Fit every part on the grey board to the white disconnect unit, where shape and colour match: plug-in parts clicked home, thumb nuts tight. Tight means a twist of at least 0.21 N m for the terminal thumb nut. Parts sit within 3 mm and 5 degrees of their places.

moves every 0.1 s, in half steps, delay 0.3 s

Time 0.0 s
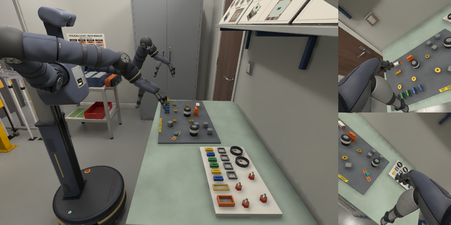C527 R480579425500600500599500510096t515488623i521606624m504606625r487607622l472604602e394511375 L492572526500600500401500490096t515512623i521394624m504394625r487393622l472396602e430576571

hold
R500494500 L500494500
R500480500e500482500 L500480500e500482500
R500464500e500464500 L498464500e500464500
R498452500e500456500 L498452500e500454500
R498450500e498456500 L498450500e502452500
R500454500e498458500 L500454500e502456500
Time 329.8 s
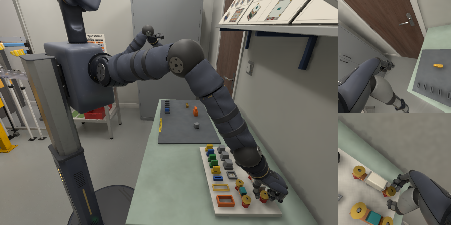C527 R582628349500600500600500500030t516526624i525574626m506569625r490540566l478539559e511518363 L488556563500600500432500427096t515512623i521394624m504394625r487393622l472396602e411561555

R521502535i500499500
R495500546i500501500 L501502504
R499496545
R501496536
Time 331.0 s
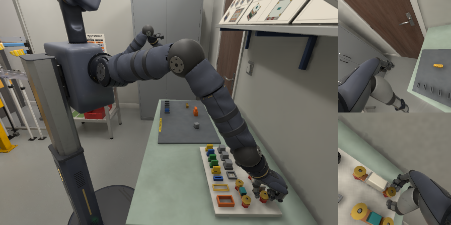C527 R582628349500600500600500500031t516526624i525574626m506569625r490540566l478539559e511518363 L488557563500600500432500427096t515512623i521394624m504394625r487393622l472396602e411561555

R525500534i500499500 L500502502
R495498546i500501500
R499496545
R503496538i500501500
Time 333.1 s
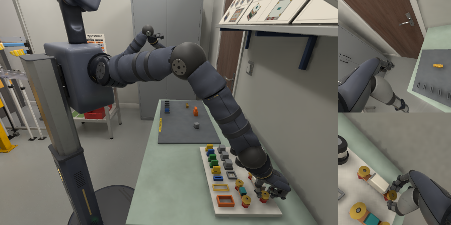C527 R584628352500600500598500519026t515525624i523565625m506569625r490540566l478539559e513520364 L488556562500600500432500427096t515512623i521394624m504394625r487393622l472396602e412561555

Ri501503500
hold
hold
hold
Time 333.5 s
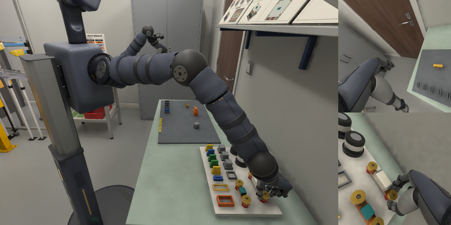C527 R584628352500600500591500541027t515525624i523566625m506569625r490540566l478539559e514524364 L488556562500600500432500427096t515512623i521394624m504394625r487393622l472396602e412561555

R500500502
R502500502i500501501
hold
hold
hold
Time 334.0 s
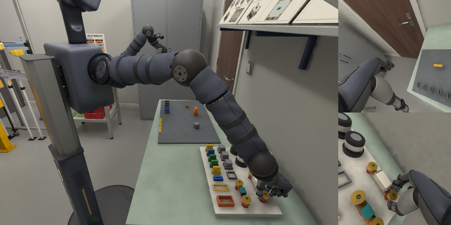C527 R584628352500600500591500541028t515525624i524568625m506569625r490540566l478539559e514524364 L488556562500600500432500427096t515512623i521394624m504394625r487393622l472396602e412561555

Rt500504500i500493499m500495500
hold
Rt500499500m500495500
Ri500495500m500495500
R500500502500504500500i499500500m500495500
R498500500500512500500t501511498i499497499m500497499
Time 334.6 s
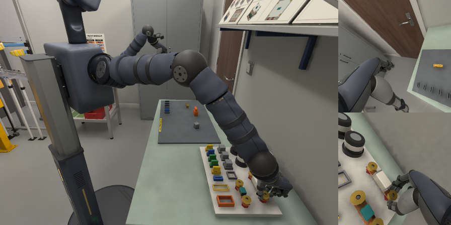C527 R584628352500600500591500541023t515526624i524564625m506564625r490540566l478539559e514524364 L488556562500600500432500427096t515512623i521394624m504394625r487393622l472396602e412561555

R496500501500520500500t502525493i498492497m499493496r500500498l501501498
R498500500500526500500t503531489i498488495m499489493r500500497
R500500500500528500500t503524492i499490496m499489494l501501497
R502498500500524500500i499489497m500487495r500500497
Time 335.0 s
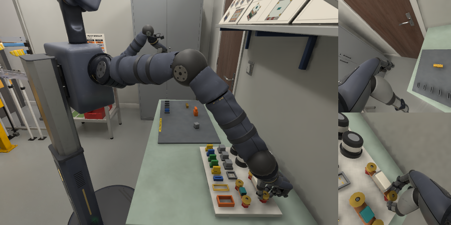C527 R584628352500600500593500537022t515525624i523563625m507562626r490540566l478539559e514523364 L488556562500600500432500427096t515512623i521394624m504394625r487393622l472396602e412561555

R502498498500520500500t505526491i498488496m499486494r500500497l500500498
R500498498500518500500t506529489i498487496m499484493r500500497l500500498
R500498498500518500500t507533487i497486495m499483492r500500497l500500498
R500500498500518500500t507533486m499482492l500501498
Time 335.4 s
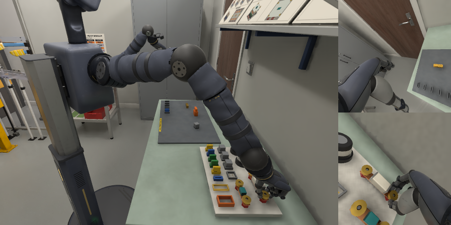C527 R584628352500600500599500517018t513528624i524561625m507563625r490540562l479540556e513520364 L488556562500600500432500427096t515512623i521394624m504394625r487393622l472396602e412561555

R500498498498518500500r500501497l500501498
R500498498498518500500l500501498
R502498498500518500500
R501498496500518498500i497484494m501485493r499501499l500501499
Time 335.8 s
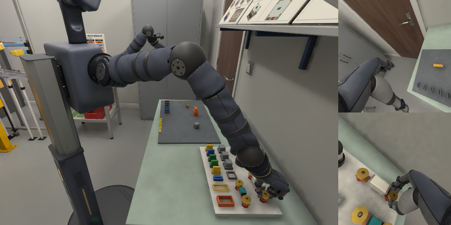C527 R584628352500600501600500505018t513529624i524561625m506563625r490540559l479540554e512519364 L488556562500600500432500427096t515512623i521394624m504394625r487393622l472396602e412561555

R500498498500518500500e466518454
R500500500500518500500
R500500500500518500500r500502499
R500500500500518500500
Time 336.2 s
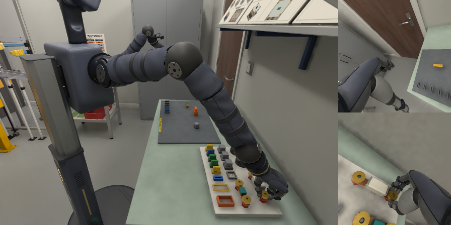C527 R584628352500600500600500492017t513529624i524561625m504561625r490541557l478541552e509520359 L488557563500600500432500427096t515512623i521394624m504394625r487393622l472396602e412561555

R500500500500518500500
R500500500500518500500t510532486m500484492
R500500498500518500500
R500498498500518500500
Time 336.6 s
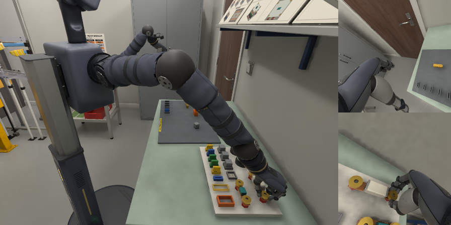C527 R584628352500600500598500479016t511530623i525561625m505562625r490543556l478542551e505523354 L488556562500600500432500427096t515512623i521394624m504394625r487393622l472396602e412561555

R500498498500518500500
R500498498500518500500
R500500498498518500500t512532486i496484493
R500500498498520500500
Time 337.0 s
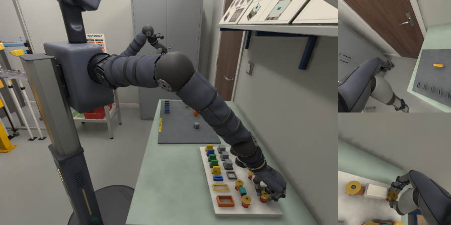C527 R584628352500600500594500466016t511530623i525560625m504562625r490543556l478542551e504524353 L488556562500600500432500427096t515512623i521394624m504394625r487393622l472396602e412561555

R500498498500520500500
R500498498500518500500
R500500498500516500500
R497498496500512500500
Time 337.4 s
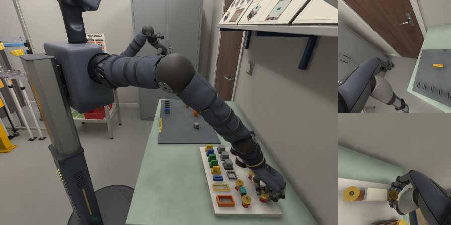C527 R584628352500600500589499454016t511530623i525560625m504562625r490543556l478542551e504525353 L488556562500600500432500427096t515512623i521394624m504394625r487393622l472396602e412561555

hold
R499500496t513532486
hold
R497498496500500502500t510523492i497489496m501488495
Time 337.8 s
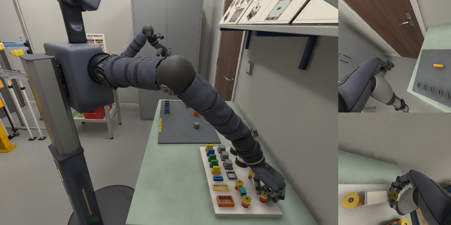C527 R584628352501600500583499445016t511530623i525560625m504562625r490543556l478542551e505526353 L488557562500600500432500427096t515512623i521394624m504394625r487393622l472396602e412561555

R499500496500496502500t503507499i499497499m500496499
R499500496500490500500t499499500i500501500m500501500
R497500496500488500500t500498500i500502500m499502500
R498500498500482500500t500498499i500503500m500504500
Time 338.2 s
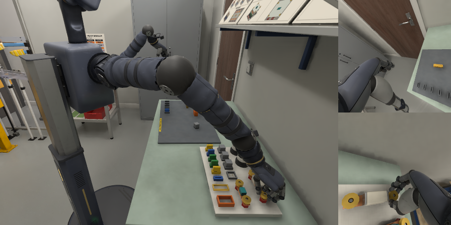C527 R584628352500600500584500445016t512530623i525560625m504563625r490543556l478542551e505526353 L488557562500600500432500427096t515512623i521394624m504394625r487393622l472396602e412561555

R498500498500458500500t500496500i500504500m500504500
R498500498500442500500t502495500i500508500m501505500r500499502l500500503e498488500
R498500498500454500500t503497501i499507500m501504500r500498506l501498505
R500500502500474500500i499504500m502502500r500499504l501497504
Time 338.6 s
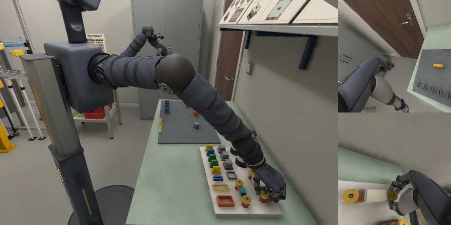C527 R584628352500600500589500454022t511527624i525563625m504565625r490543556l478542551e504525353 L488557562500600500432500427096t515512623i521394624m504394625r487393622l472396602e412561555

R500500502500482502500r500497504l501498504e505496507
R498500502502484502500r500498504l500499503
R502496498500486498500t501501500l500500503
R501494494500486498500
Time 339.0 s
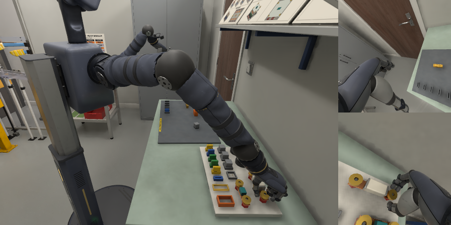C527 R584628352500600500599500484032t514523624i524570625m505570625r490541560l479540556e505523354 L488556562500600500432500427096t515512623i521394624m504394625r487393622l472396602e412561555

R500498498500484500500r500501501
R498502502502482502500r500501501
R499502504500484502500r500501501
R501502504500488500500r500500501
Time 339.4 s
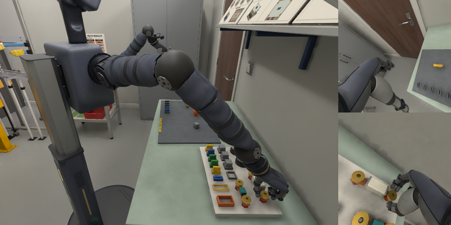C527 R584628351501600499600499495032t515523624i524570625m506570625r490539564l478539559e503524352 L488557562500600500432500427096t515512623i521394624m504394625r487393622l472396602e412561555

Rr500500501
hold
hold
Rt500501500m500499500
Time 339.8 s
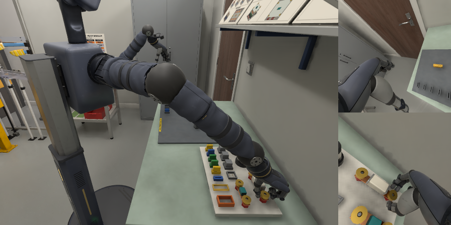C527 R584628352500600500600500506032t515523624i524570625m506570625r490540565l478539559e499530347 L488556562500600500432500427096t515512623i521394624m504394625r487393622l472396602e412561555

Rt500505500i500496500m500495500
hold
Rt500505500i500496500m500495500
Rt500499500i500496500m500495500
Rt500499500i500496500m500495500
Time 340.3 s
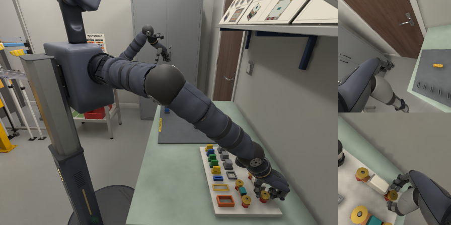C527 R584628352500600500600500507029t515525624i524570625m506569625r490540566l478539559e499530347 L488556562500600500432500427096t515512623i521394624m504394625r487393622l472396602e412561555

Ri500496501m500499500
R500500500500506500500i500496500
R498498498500514500500i500495500m500501499
R498498498500520500500t501509498i499496498m500495498
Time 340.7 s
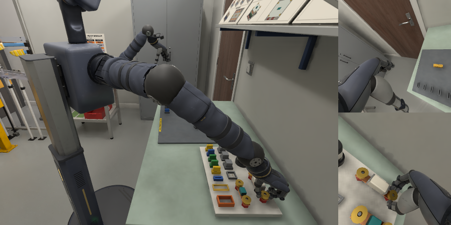C527 R584628352500600500600500507023t515525625i524564625m506563626r490540566l478539559e499530347 L488556562500600500432500427096t515512623i521394624m504394625r487393622l472396602e412561555

R498500500500520500500t502522494i498489497m499489496r500500498l501500498
R498502502500518502500t504533487i496483493m499484493r500500497
R498500500500518500500t504531488i497484494l501500497
R498500500500524500500t504524492i498488496m500488495r500500497
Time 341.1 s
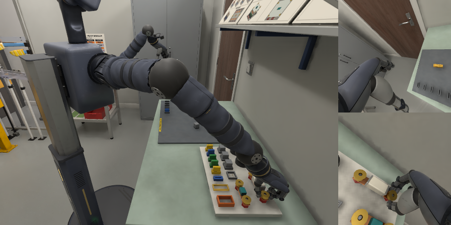C527 R584628352500600500600500498022t515526625i525562626m506563625r490540566l478539559e502526350 L488556562500600500432500427096t515512623i521394624m504394625r487393622l472396602e412561555

R498500498500530498500t503525491i498487495m500486494r500500497l500500498
R498500498500530498500t504528490i497486495m499484493r500500497l500500498
R500498498500530500500t505531488i497485494m499482492r500500497l500500498
R500500498500532500500t507533486m498481491r500500497l500501498
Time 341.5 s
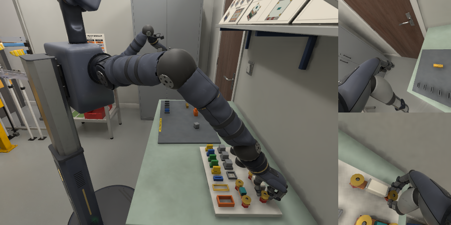C527 R584628352499600500599501483018t514529624i524560625m506563625r490540563l479539556e505523354 L488557562500600500432500427096t515512623i521394624m504394625r487393622l472396602e412561555

R497500496500532500500l500501498
R497498496498530500500t510533486r500501498l500501498
R500498498500528500500t510529489i496488495m501483492l500501498
R499498496500518500500t511530488i495486494
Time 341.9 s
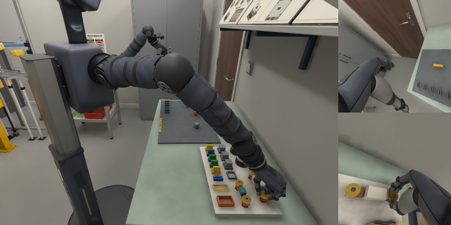C527 R585628353500600500592500461017t511529624i525558625m507563625r490540559l479540554e504525353 L488557562500600500432500427096t515512623i521394624m504394625r487393622l472396602e412561555

Rt512531487m502482491r499501499l500501499
hold
Ri496485494r500501499
Rt510524492i497488496m500486494
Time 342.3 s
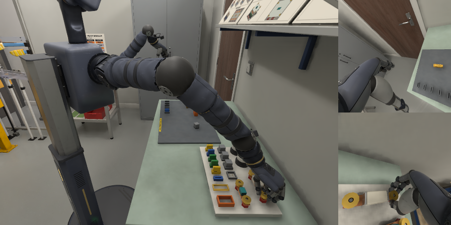C527 R584628352501600500583500445015t510530623i525559625m504562625r490541557l478541551e504526353 L488556562500600500432500427096t515512623i521394624m504394625r487393622l472396602e412561555

R500498498500498502500t503509498i499496499m500495498
R500498498500494502500t500499500i500501500m500501500
R498500498500492500500t500498500i499502500m500502500r500499501
R498496498500492500500t500497500i499503500m500503500
R498484498500498500500t500497500i499503500m500504500
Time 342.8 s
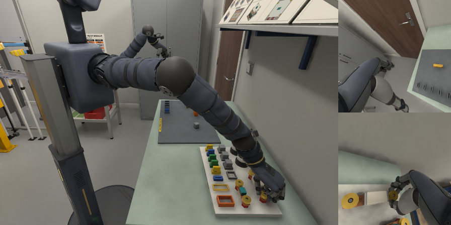C527 R584628352500600500584500445016t510529623i526559625m504562625r490542556l478542551e504526353 L488556562500600500432500427096t515512623i521394624m504394625r487393622l472396602e412561555

R500470498500506500500t502491500i500512499m501511499r499500503l500498504
R498464500500510500500t504493501i500513499m501509500r500499504l500499503
R498468502500508500500t504495501i499510500m501506500r500500507l501498506
R500482502i499503500m501501500r500500505l500500503
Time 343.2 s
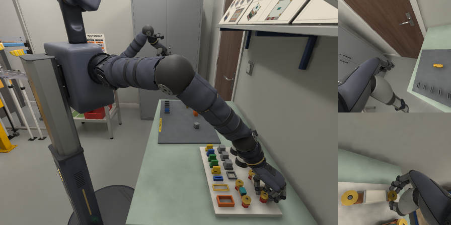C527 R584627352500600500586500449024t510526624i525564626m504566626r490541557l478542551e504525352 L488556562500600500432500427096t515512623i521394624m504394625r487393622l472396602e412561555

Rt502500500i499499500l500500503
Rr500500502l500500502
Rr500500502
hold
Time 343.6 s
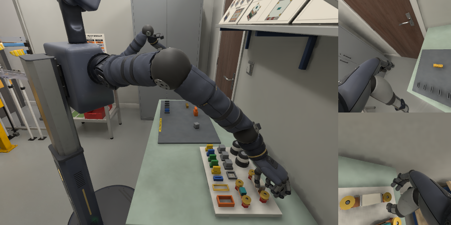C527 R584621352500600500583500444041t514519625i524576625m506574625r490540564l478540557e502522352 L488556562500600500432500427096t515512623i521394624m504394625r487393622l472396602e412561555

Rt500497501i499504502m500496498l501500501
Rt500487501i497515502m499483488
Rt500477501i495523501m499471468l500499501
Rt501474498i495521498m500476459
